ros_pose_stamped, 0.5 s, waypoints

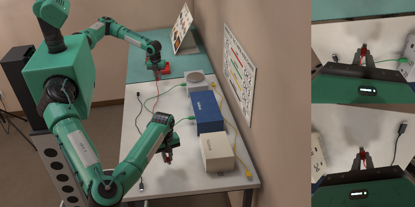R 455 -258 69, 0 0 -100, -96 -26 0, 16. L 447 425 71, 0 0 -100, 97 -26 0, 16. Base. Camera 471 -1113 983, -3 81 -58, 99 -4 -12
right_pose: {position: {x: 0.4546, y: -0.2583, z: 0.0687}, orientation: {x: 0.795, y: -0.607, z: -0.001, w: 0.001}}
right_gripper: {position: 0.0157}
left_pose: {position: {x: 0.4475, y: 0.4254, z: 0.0710}, orientation: {x: 0.793, y: 0.609, z: 0.000, w: 0.001}}
left_gripper: {position: 0.0158}
base: {forward: 0.0000, left: 0.0000, turn_left: 0.000}

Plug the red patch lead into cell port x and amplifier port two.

right_pose: {position: {x: 0.5269, y: -0.1314, z: 0.0682}, orientation: {x: 0.931, y: -0.366, z: 0.002, w: 0.001}}
right_gripper: {position: 0.0002}
left_pose: {position: {x: 0.4961, y: 0.4248, z: 0.0720}, orientation: {x: 0.926, y: 0.379, z: 0.000, w: 0.002}}
left_gripper: {position: 0.0000}
base: {forward: -0.0001, left: 0.0000, turn_left: 0.000}
